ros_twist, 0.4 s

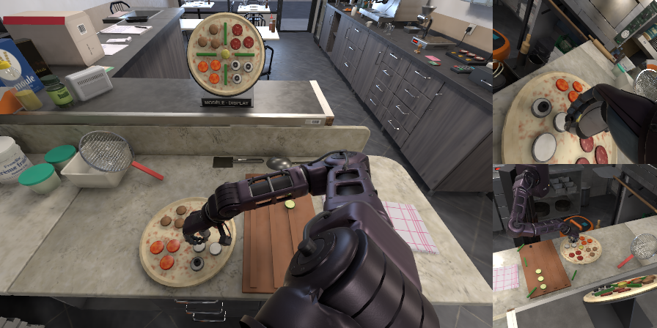R 389 -180 57, 0 0 -100, 76 66 0, 11, tips 12 27 104, 20 50 105, 5 51 106, -9 36 47, -18 35 43. Base. Head -48 44. Camera 106 -64 630, 47 -53 -70, -75 -67 0

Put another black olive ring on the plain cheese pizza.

twist: {linear: {x: 0.008, y: 0.006, z: -0.051}, angular: {x: 0.00, y: 0.00, z: 0.00}}
gripper: {position: 0.000}
thumb: {thumb_x: 0.000, thumb_y: 0.000, thumb_z: 0.000}
index: {index_x: 0.000, index_y: 0.000, index_z: 0.000}
middle: {middle_x: 0.000, middle_y: 0.000, middle_z: 0.000}
ring: {ring_x: 0.000, ring_y: 0.000, ring_z: 0.000}
little: {little_x: 0.000, little_y: 0.000, little_z: 0.000}
cmd_vel: {linear: {x: 0.000, y: 0.000}, angular: {z: 0.000}}
head: {pan: 0.00, tilt: 0.00}
